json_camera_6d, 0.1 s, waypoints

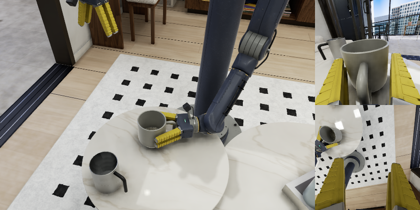R -215 -274 904, -1 73 68, -81 -40 42, 110. L -19 93 977, -99 9 -10, -13 -68 73, 110. Camera 1325, 1 -73 -68
{"right": {"position": [-0.215, -0.274, 0.904], "rotation": [-0.583, 0.554, -0.595, -0.813, -0.402, 0.421], "gripper": 0.110}, "left": {"position": [-0.019, 0.093, 0.977], "rotation": [0.004, -0.732, -0.682, -0.129, -0.676, 0.725], "gripper": 0.110}}

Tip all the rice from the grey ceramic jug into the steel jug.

{"right": {"position": [-0.215, -0.274, 0.904], "rotation": [-0.582, 0.554, -0.595, -0.813, -0.402, 0.421], "gripper": 0.110}, "left": {"position": [-0.019, 0.092, 0.976], "rotation": [0.006, -0.733, -0.681, -0.119, -0.676, 0.727], "gripper": 0.071}}
